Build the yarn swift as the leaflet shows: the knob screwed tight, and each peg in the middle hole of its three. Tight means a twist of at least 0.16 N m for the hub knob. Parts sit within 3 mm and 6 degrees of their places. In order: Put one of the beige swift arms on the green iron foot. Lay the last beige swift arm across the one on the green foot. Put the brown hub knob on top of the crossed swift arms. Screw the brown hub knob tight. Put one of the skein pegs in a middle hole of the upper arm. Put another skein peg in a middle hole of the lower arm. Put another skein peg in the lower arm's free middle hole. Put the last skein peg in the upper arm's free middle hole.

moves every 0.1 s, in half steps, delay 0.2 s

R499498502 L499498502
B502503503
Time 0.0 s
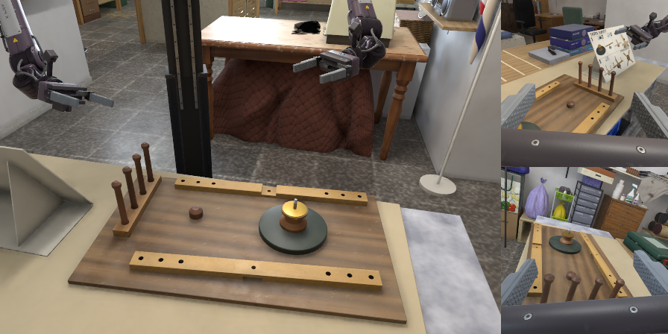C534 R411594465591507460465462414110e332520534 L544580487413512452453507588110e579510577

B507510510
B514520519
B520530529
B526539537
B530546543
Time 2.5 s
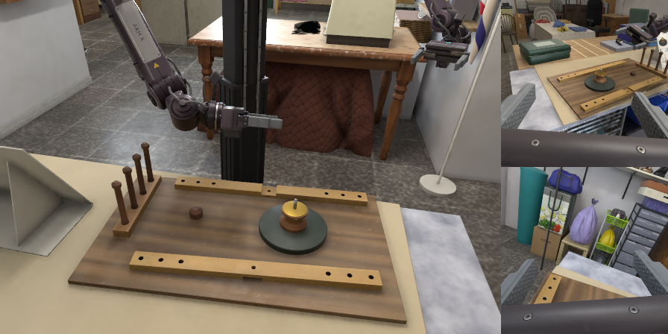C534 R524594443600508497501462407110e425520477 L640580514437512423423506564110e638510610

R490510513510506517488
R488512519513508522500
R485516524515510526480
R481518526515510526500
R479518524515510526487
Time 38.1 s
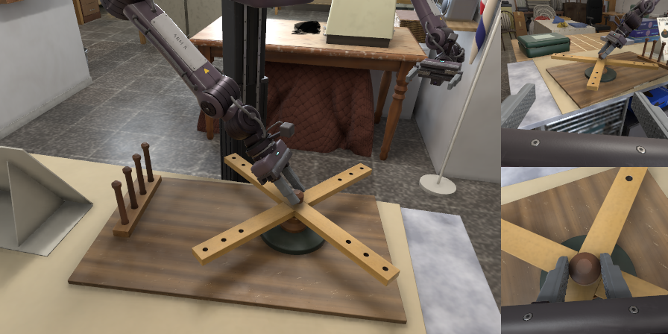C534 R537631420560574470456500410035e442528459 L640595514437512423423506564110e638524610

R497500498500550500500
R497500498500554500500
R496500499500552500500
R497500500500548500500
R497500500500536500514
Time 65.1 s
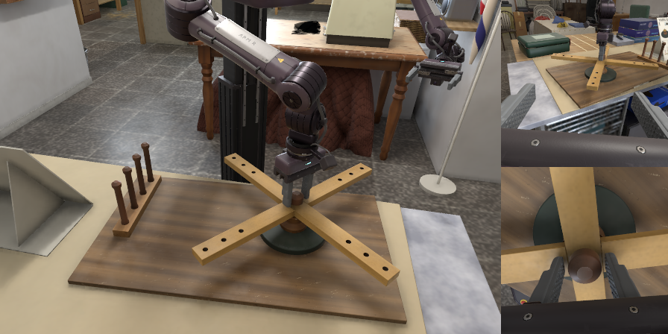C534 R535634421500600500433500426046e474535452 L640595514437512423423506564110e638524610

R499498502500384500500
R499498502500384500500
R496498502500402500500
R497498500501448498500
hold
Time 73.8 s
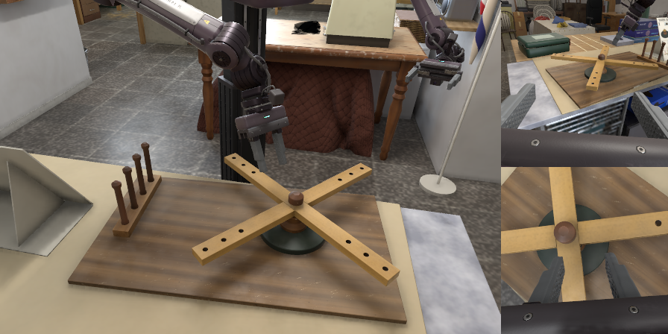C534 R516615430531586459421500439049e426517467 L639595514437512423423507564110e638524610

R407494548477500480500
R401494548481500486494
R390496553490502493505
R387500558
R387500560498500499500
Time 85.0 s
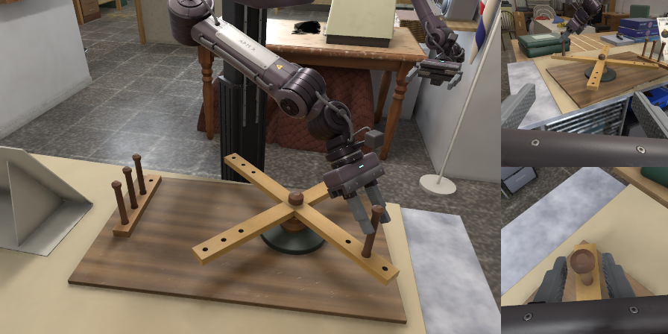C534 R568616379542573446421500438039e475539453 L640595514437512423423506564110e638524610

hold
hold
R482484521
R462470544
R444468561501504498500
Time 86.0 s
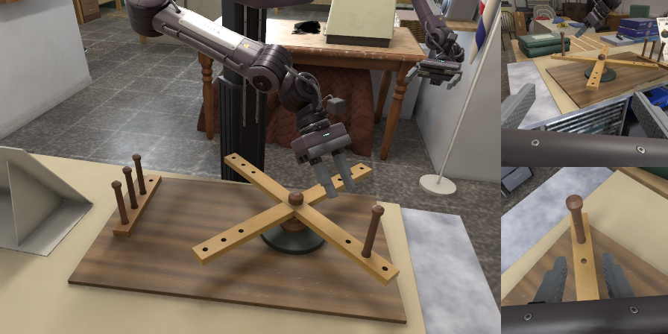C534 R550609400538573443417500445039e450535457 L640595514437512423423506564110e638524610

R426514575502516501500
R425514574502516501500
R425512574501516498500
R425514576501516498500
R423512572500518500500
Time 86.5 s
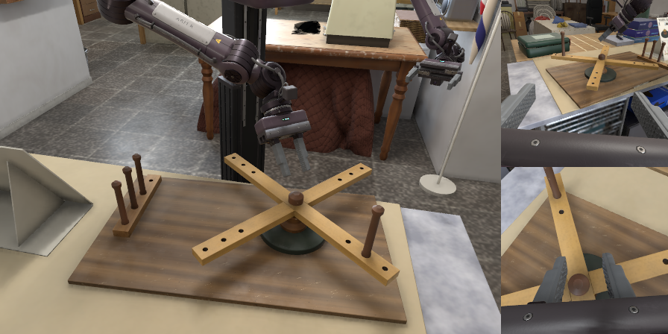C534 R529612420529573438409500458039e434529464 L640595514437512423423506564110e638524610

R420512570499518502500
R416514565500516500500
R411514558500516500500
R407514550500516500500
R404514545500516500500
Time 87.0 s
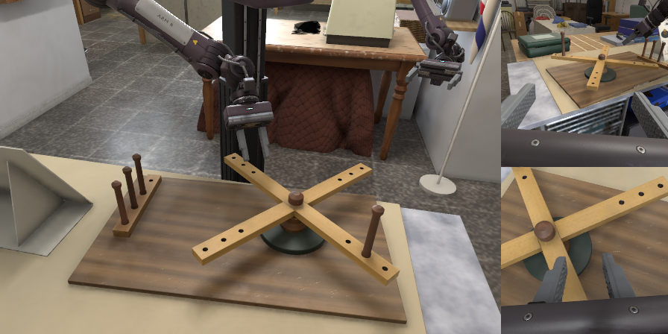C534 R507616439518574435404501473039e424523471 L640595514437512423423506564110e638524610

R401512538500516500500
R399512532499516502500
R398512529499516502500
R397512528500518500500
R397512528500518500500
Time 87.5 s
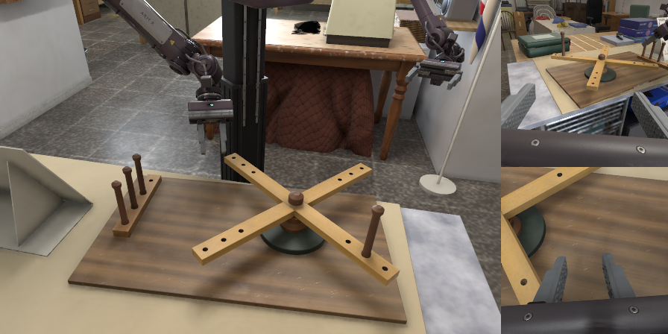C534 R479619449508574433401500489039e418517476 L640595514437512423423506564110e638524610

R397512528500516500500
R397512528500516500500
R400512527500516500500
R408510526502514501500
R418508523502512501500
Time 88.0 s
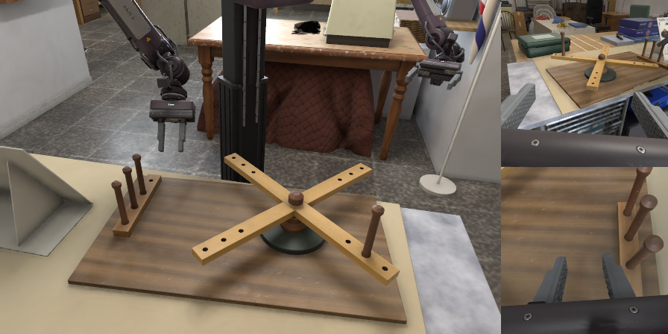C534 R451623456497574433400501505039e415510478 L640595514437512423423506564110e638524610

R435508516500510500500
R458506513500508500500
R478502509
hold
hold
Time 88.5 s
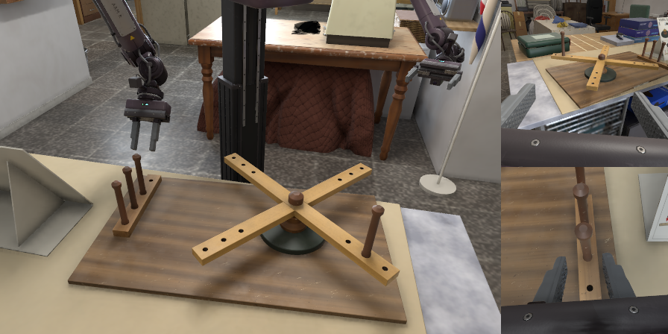C534 R436624460492575434401500513039e415507479 L640595514437512423423506564110e638524610

hold
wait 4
R498514483
R497526468
R496530459
R494530461
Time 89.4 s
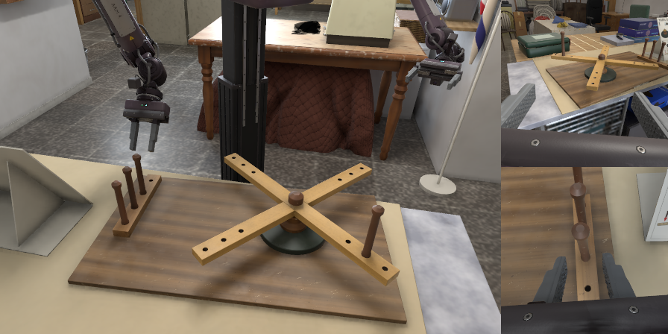C534 R436627457492575434401500513039e415508479 L640595514437512423423506564110e638524610

R494524468
R497516478
R497508490
hold
hold
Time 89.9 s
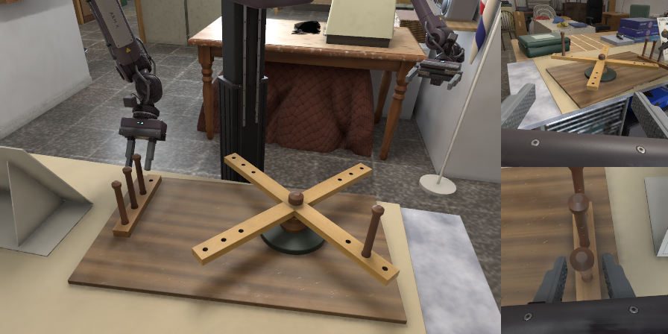C534 R435633448492575434401500513039e415511478 L640595514437512423423506564110e638524610

R499498502500500500460
hold
hold
hold
hold
hold
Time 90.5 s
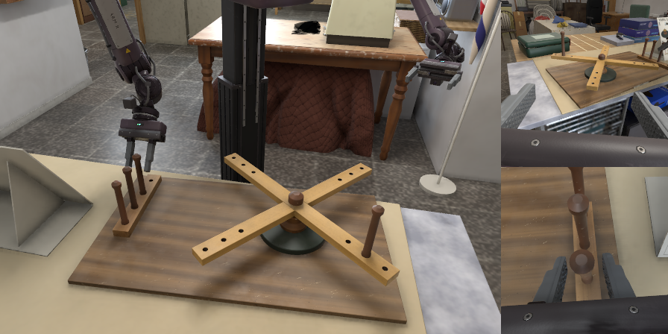C534 R435633448492575434401500513031e415510478 L640595514437512423423506564110e638524610

hold
hold
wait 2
R500468503
R506434502
R529424502500494500500
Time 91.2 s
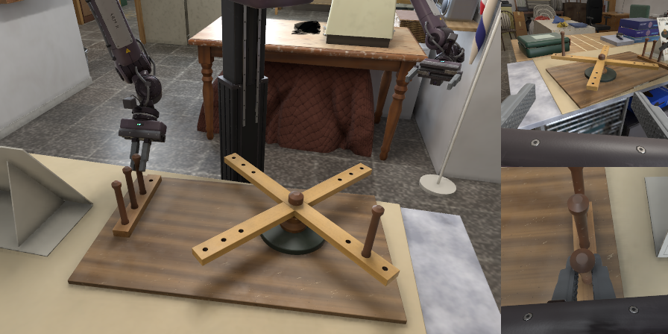C534 R435632448492575434401500513014e415508478 L640595514437512423423506564110e638524610

R559428502498488499500
R583442502500486500500e497474510
R599458502500486500500e498500506
R606468499498486499500e500518497
R607470500500484500500
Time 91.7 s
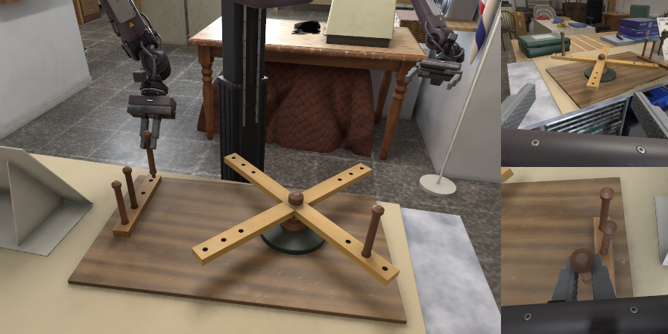C534 R450614449497575434400500504014e414497481 L640595514437512423423506564110e638524610

R608470503500482500500
R606470505500484500500
R608470503500484497500
R607472500500482497500
R609476502500482500500
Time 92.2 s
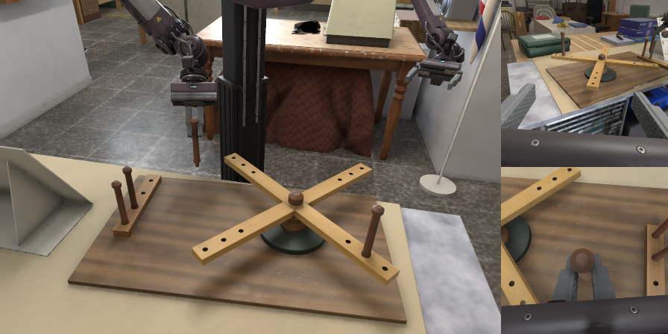C534 R480606449507575434401500489014e415506478 L640595514437512423423506564110e638524610

R608478503500484500500
R609484502498484499500
R610490503498482499500e547566470
R609496504501482498500e548560473
R609500504501484498500e548568486
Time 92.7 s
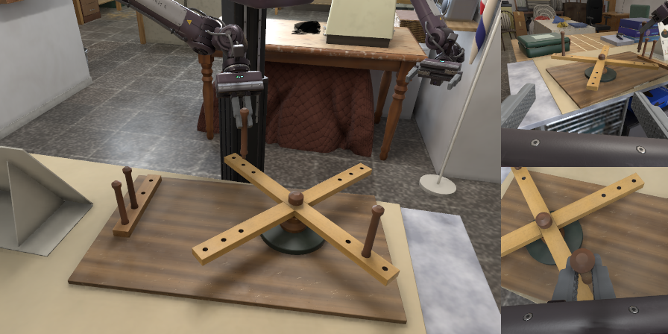C534 R511600449518575436404500473014e425524471 L640595514437512423423506564110e638524610

R608504509501484498500e554586498
R608506509500482500500e562590507
R608508506500482500500e569584512
R609508504501484498500
R606510505501486498500
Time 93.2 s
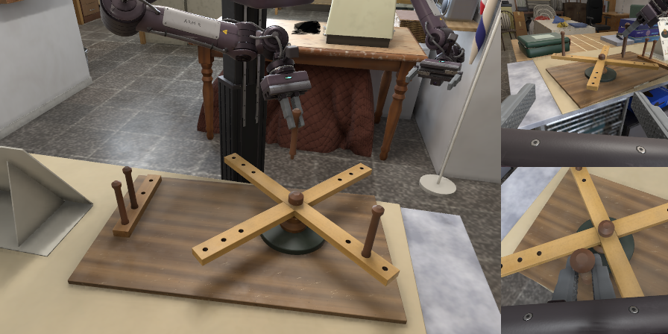C534 R542601450528575440410499457014e441546470 L640595514437512423423506564110e638524610

R605512504500486497500
R596520502498484499500
R582528504500484500500
R552532504501484498500
R523532502501486498500
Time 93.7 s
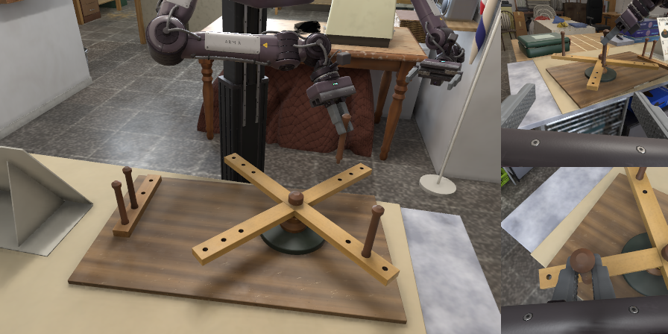C534 R571606451536575444416499445014e463559471 L640595514437512423423506564110e638524610

R505520504
R498506503
hold
hold
hold
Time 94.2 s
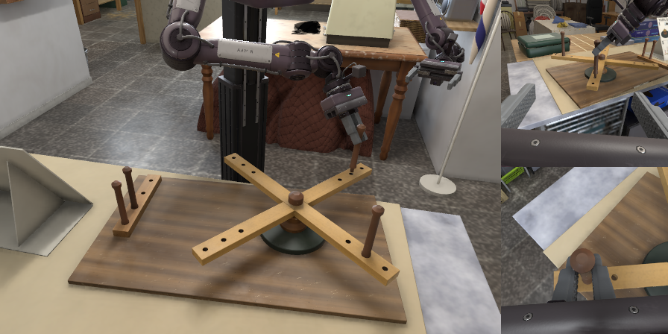C534 R577611451541575448421500439014e465560472 L640595514437512423423506564110e638524610

hold
R496498499
hold
hold
R496498502
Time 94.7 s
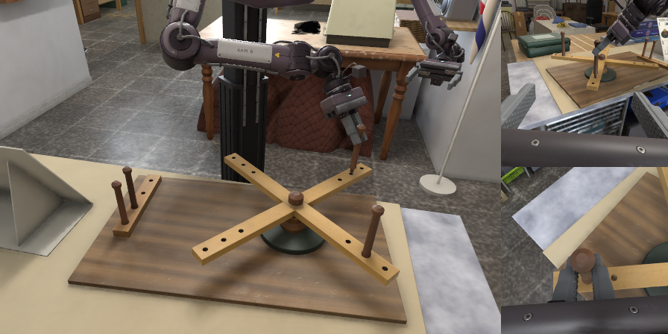C534 R577611451541575448421500439014e465560472 L640595514437512423423506564110e638524610

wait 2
R497500500
R497502498
R497504498e501506506
R497508500e502506504
R496510502e504502501
R497508500e504500501
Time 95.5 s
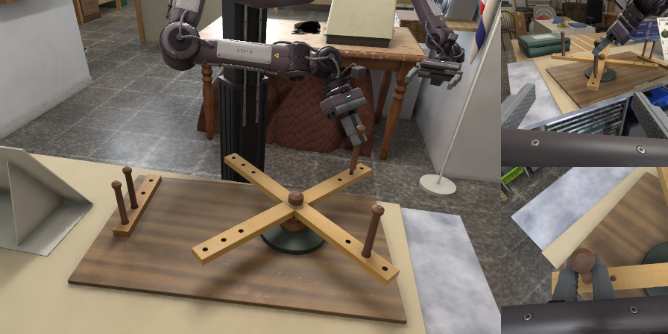C534 R577612451541575448421500439014e464560473 L640595514437512423423506564110e638524610

R497508500e504502501
R496510502e504502501
R497510500e504502501
R497510500e504502501
Re504502501
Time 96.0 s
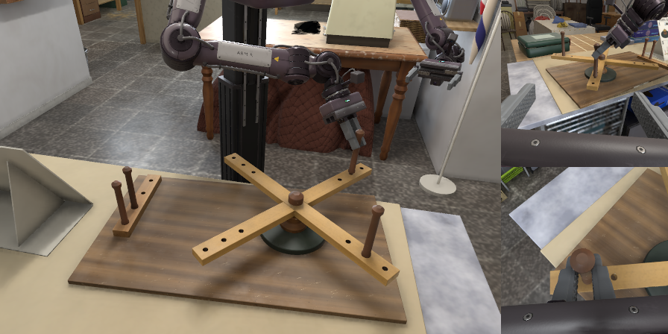C534 R577615451541575447421500439014e465560473 L640595514437512423423506564110e638524610

R497500500
hold
hold
R497498500500500500526
hold
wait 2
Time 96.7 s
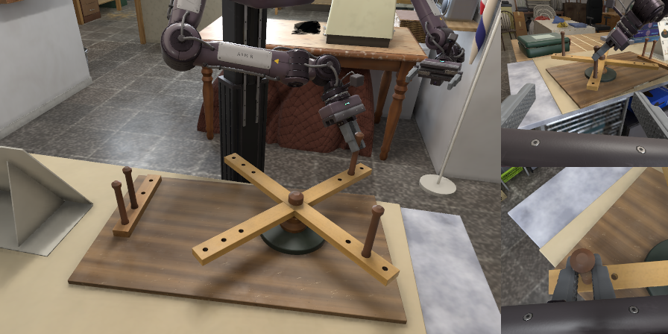C534 R577616451541575448421500439014e465560473 L640595514437512423423506564110e638524610

hold
hold
hold
hold
hold
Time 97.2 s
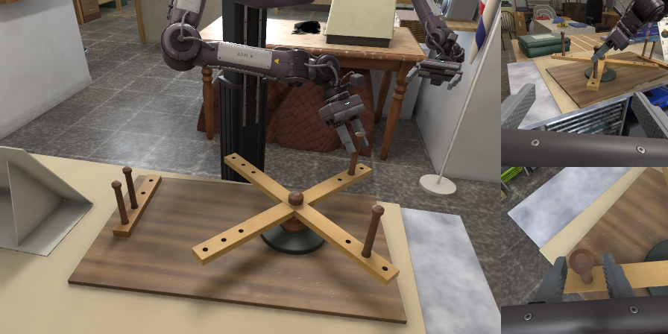C534 R577616451541575448421500439040e465560473 L640595514437512423423506564110e638524610

hold
R478484523
R456468542
R428466543498504499500
R406472535498510499500
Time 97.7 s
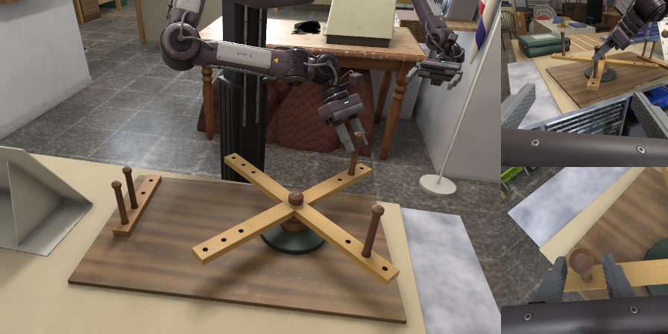C534 R574614454541575448421500439040e461558471 L640595514437512423423506564110e638524610

R394488515500516500500
R388504499499518502500
R387512490497520500500e458444479
R385512486498520499500e460452490
R384514488500520500500
